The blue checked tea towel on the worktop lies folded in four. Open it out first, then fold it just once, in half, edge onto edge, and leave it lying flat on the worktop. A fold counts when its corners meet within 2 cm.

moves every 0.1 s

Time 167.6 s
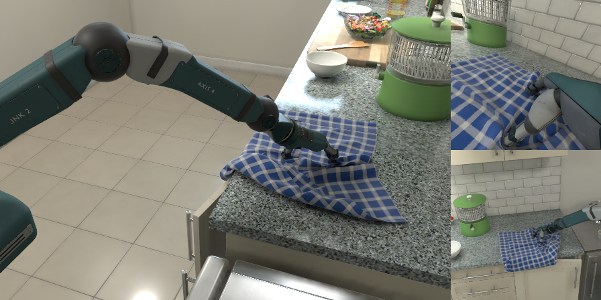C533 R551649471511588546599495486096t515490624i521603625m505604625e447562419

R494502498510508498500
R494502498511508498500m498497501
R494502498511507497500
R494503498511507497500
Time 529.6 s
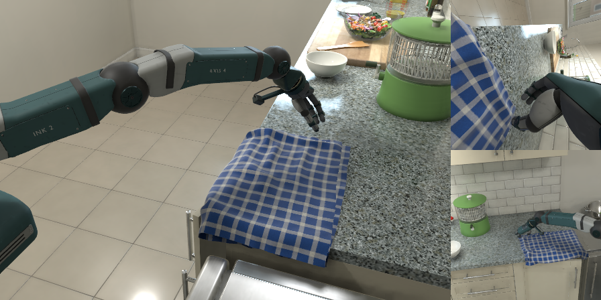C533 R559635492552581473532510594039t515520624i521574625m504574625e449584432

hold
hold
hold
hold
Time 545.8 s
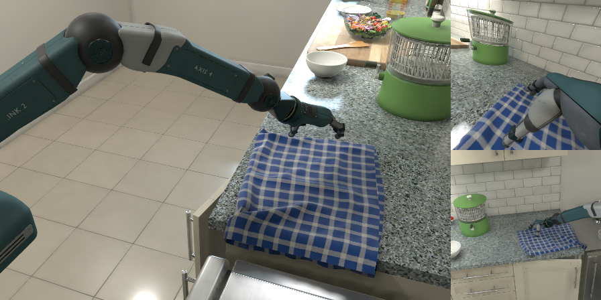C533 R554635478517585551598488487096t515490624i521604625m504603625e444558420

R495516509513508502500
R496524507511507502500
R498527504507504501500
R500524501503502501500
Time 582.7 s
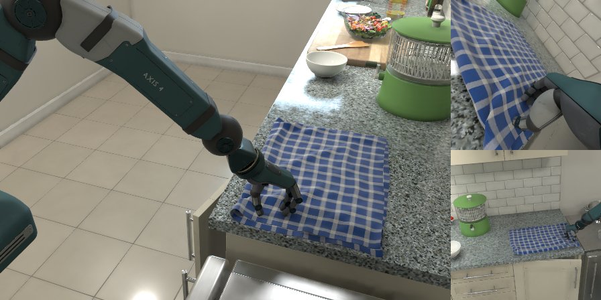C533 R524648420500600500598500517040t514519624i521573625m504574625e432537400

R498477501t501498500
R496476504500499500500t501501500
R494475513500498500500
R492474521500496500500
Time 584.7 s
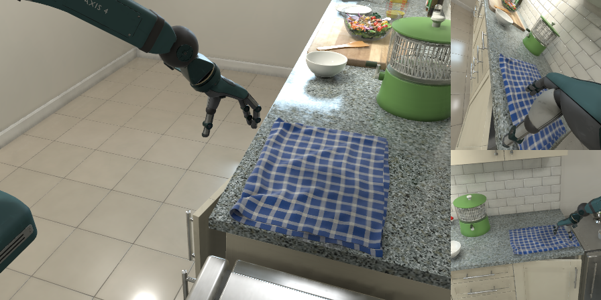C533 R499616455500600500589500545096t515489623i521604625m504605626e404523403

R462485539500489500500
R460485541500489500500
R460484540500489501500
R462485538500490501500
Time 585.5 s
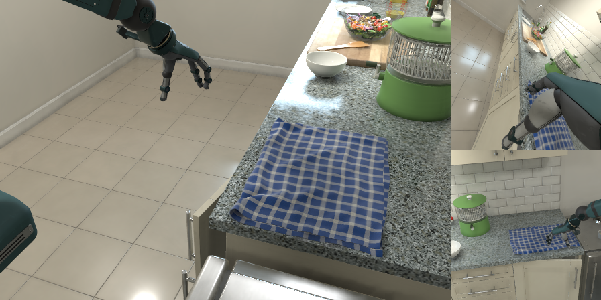C533 R473606479500600499575500567096t515488623i521602626m504606626e393520403

hold
hold
hold
R500500501500500500500
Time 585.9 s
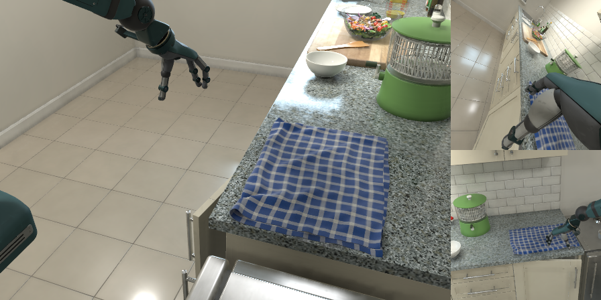C533 R472607480500600500575500566096t515488623i521602626m504606626e393520403

hold
hold
hold
hold
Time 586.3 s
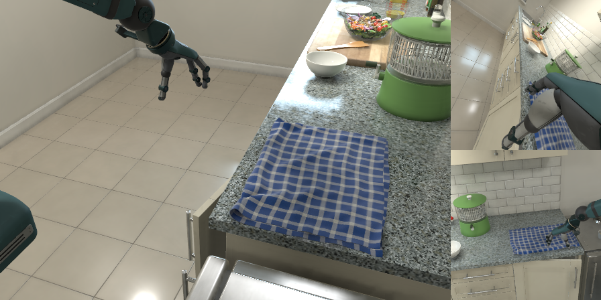C533 R472607480500600500575500567096t515488623i521602626m504606626e393520404

hold
hold
hold
hold
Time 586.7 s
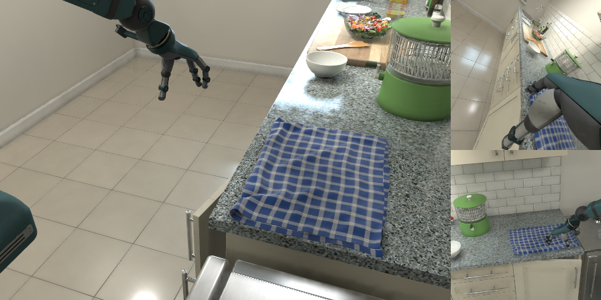C533 R472607480500600500575500567096t515488623i521602626m504606626e393520404

done
